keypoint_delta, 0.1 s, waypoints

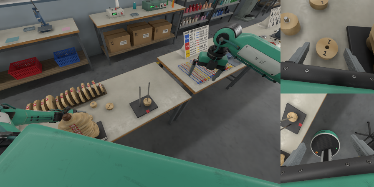R 327 403 422, 0 100 0, 95 0 -30, 110. L -465 850 392, 71 65 27, 36 0 -93, 85. Base. Camera 1637, 0 80 60, 100 0 0

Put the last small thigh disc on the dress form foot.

R499500500501500499502499500 L511517504501500500500500500 B500500500
